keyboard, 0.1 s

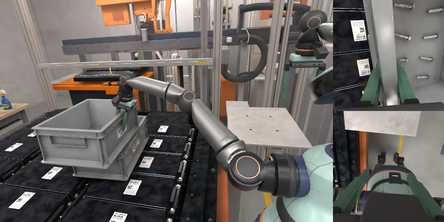R 428 264 656, 0 100 0, 97 0 -24, 80. L -246 428 834, -30 95 -1, -93 -29 20, 23. Camera 524, -3 40 92, 100 7 0

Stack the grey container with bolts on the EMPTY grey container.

L> a1 f2 x23
